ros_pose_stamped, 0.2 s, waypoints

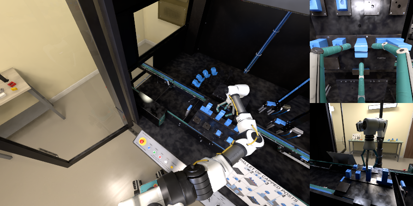R 399 -790 287, 0 0 -100, 100 1 0, 67, tips 0 -40 199, 35 20 200, -35 20 199. Base. Camera 43 -39 1276, 54 -18 -82, -33 -94 -1
pose: {position: {x: 0.3992, y: -0.7901, z: 0.2868}, orientation: {x: -0.703, y: -0.711, z: -0.001, w: 0.001}}
gripper: {position: 0.0672}
thumb: {thumb_x: 0.0000, thumb_y: -0.0401, thumb_z: 0.1994}
index: {index_x: 0.0346, index_y: 0.0199, index_z: 0.1996}
middle: {middle_x: -0.0346, middle_y: 0.0201, middle_z: 0.1992}
base: {forward: 0.0000, left: 0.0000, turn_left: 0.000}

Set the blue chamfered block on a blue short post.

pose: {position: {x: 0.3809, y: -0.7754, z: 0.3138}, orientation: {x: -0.703, y: -0.711, z: -0.001, w: 0.002}}
gripper: {position: 0.0668}
thumb: {thumb_x: 0.0000, thumb_y: -0.0406, thumb_z: 0.1994}
index: {index_x: 0.0347, index_y: 0.0196, index_z: 0.1998}
middle: {middle_x: -0.0345, middle_y: 0.0202, middle_z: 0.1992}
base: {forward: 0.0001, left: 0.0000, turn_left: 0.000}
